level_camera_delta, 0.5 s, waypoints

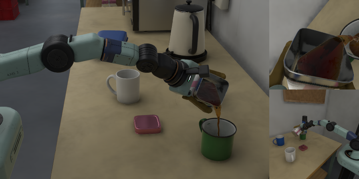R 206 431 817, 80 55 26, -39 79 -47, 82. Camera 570, 0 46 89, 100 0 0

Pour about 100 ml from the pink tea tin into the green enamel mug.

R499498499504500501484
